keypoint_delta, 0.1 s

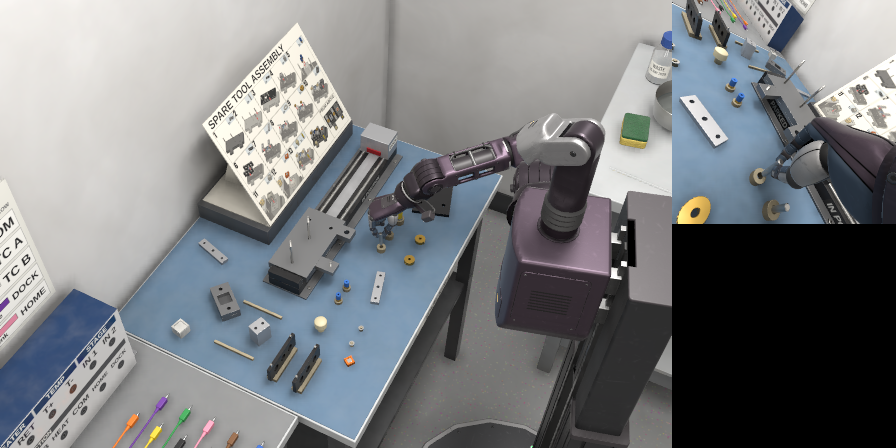R 81 1480 1262, -5 100 0, -100 -5 -4, 0, tips 12 32 105, 13 47 105, 6 37 55, -8 35 49, -18 34 45. Base. Camera 2391, -1 75 66, 100 2 0

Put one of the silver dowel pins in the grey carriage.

R491477502498501500498500501t501508497i501492497m500500500r500500500l500500499 B500500500
